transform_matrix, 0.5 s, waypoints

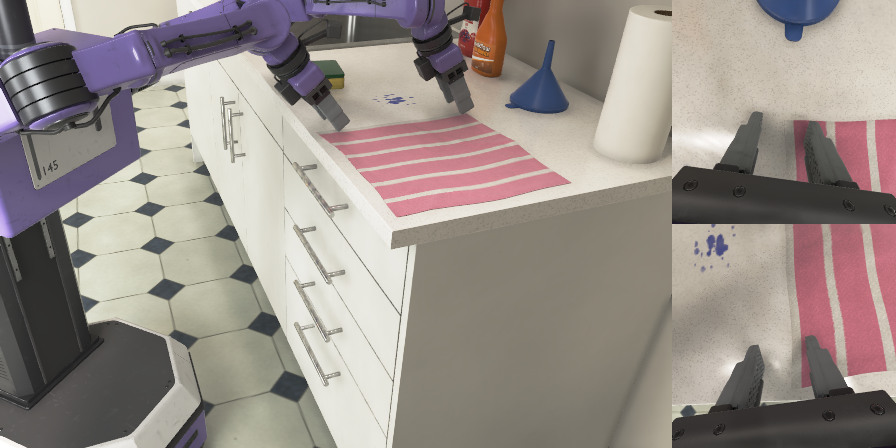R 523 218 937, 39 46 -80, 77 -64 0, 46. L 705 400 937, 37 32 -87, 64 -76 0, 46. Camera 920 -715 1360, -32 78 -54, 92 40 3
right matrix: 0.511 0.767 0.388 0.523 0.615 -0.641 0.459 0.218 0.601 0.004 -0.799 0.937; gripper: 0.046
left matrix: 0.667 0.645 0.373 0.705 0.561 -0.764 0.318 0.400 0.490 -0.003 -0.871 0.937; gripper: 0.046

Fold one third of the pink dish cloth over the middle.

right matrix: 0.511 0.768 0.387 0.523 0.615 -0.641 0.459 0.219 0.601 0.003 -0.800 0.926
left matrix: 0.667 0.645 0.373 0.705 0.562 -0.765 0.316 0.401 0.489 -0.001 -0.872 0.925
